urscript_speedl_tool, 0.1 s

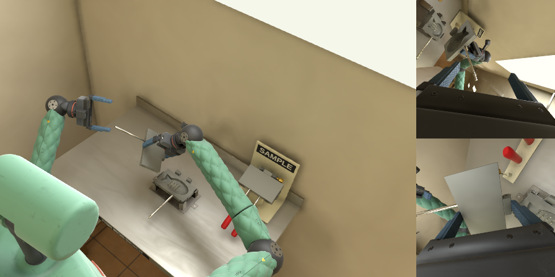R -102 1141 1007, -65 72 24, 76 64 13, 107. L -299 1028 1074, 99 0 -16, 7 -92 39, 110. Camera 1348, 7 72 69, 100 -10 0

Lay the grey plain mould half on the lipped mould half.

speedl(in_tool([-0.093, 0.101, 0.006, -0.56, -0.45, -0.81]), a=5) # right
rq_move(31) # right
speedl(in_tool([0.000, 0.000, -0.001, 0.00, 0.00, 0.00]), a=5) # left
rq_move(0) # left
